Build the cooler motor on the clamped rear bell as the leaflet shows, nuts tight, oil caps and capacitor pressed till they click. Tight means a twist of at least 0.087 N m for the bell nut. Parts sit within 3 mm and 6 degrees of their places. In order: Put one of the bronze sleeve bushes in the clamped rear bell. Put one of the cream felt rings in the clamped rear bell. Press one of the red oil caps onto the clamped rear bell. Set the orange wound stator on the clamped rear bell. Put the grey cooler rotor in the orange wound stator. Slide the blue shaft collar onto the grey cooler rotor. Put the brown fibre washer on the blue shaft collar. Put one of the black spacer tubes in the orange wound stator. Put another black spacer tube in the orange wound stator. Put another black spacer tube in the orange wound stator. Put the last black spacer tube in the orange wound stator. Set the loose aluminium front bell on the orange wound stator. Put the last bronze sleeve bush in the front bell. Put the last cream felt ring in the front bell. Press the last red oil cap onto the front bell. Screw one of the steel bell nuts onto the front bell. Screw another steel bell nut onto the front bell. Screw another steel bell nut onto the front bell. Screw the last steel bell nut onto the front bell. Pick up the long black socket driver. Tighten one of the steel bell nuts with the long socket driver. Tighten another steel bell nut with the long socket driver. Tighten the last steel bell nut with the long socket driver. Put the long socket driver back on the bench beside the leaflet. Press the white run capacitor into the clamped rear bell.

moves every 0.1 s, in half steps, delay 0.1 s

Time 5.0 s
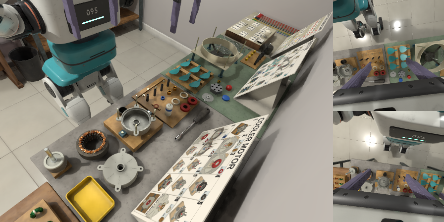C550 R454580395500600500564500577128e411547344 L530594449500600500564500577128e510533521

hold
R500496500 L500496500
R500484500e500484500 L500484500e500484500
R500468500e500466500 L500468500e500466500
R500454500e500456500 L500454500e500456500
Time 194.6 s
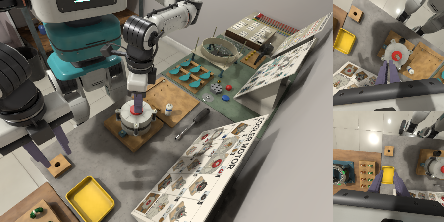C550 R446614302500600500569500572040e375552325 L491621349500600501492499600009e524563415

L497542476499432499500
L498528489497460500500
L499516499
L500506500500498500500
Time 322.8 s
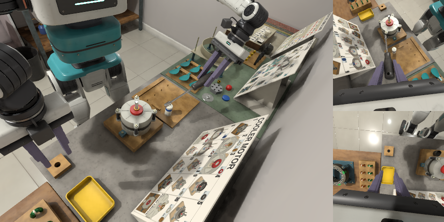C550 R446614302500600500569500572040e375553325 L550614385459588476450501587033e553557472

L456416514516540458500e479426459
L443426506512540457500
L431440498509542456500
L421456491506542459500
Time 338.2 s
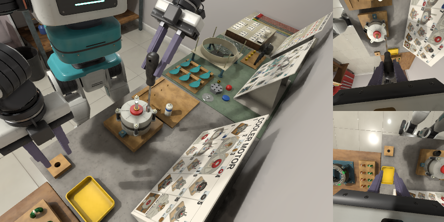C550 R446614302500600500569500572040e375553325 L499582353462578451579499439033e548546455

L528504531501432501500e495454548
L524508527501440501500e490462528
L520516522501448501500
L511524512501462501500
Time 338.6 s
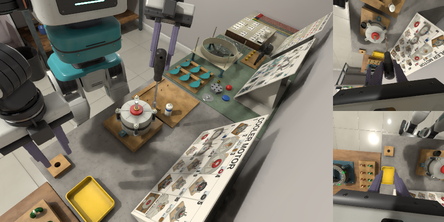C550 R446614302500600500569500572040e375553325 L506583360493578438599500489033e548537466

L504528504501476501500
L500520500
hold
hold
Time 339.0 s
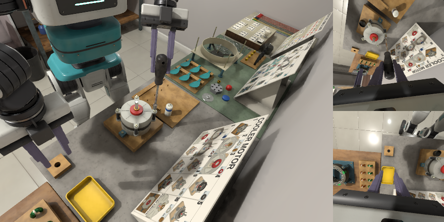C550 R446614302500600500569500572040e375553325 L506588361502578438600501504033e547535465

hold
L501502499
L503506497
L504508499
L501506499
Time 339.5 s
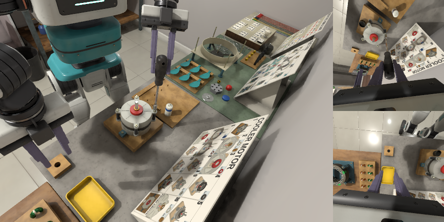C550 R446614302500600500569500572040e375553325 L507588361502578438600501504033e547536465

L499506501
L499506501
L500506500
L500506500
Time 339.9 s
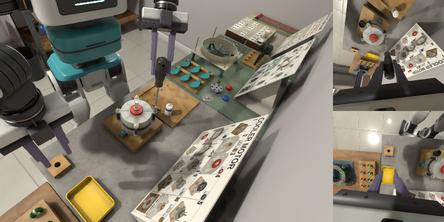C550 R446614302500600500569500572040e375553325 L507590360502578438600501504033e547536465

L500504500501508499500
L500504500501516499500
L501504501500520500500
L501504501500520500500
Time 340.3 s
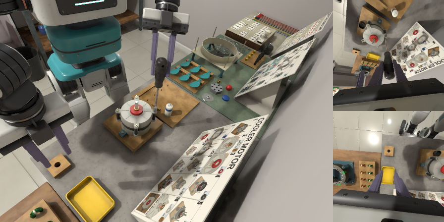C550 R446614302500600500569500572040e375553325 L507590360498578438600500498033e548538466

L500502500501520499500
L500500500500518497500e503504506
L500500500499512499500
hold
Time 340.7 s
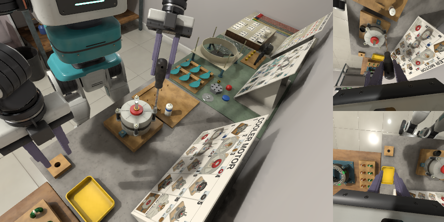C550 R446614302500600500569500572040e375553325 L506591360489578439598501483033e549541468

hold
hold
L500500500500504497500
L497502500500510497500
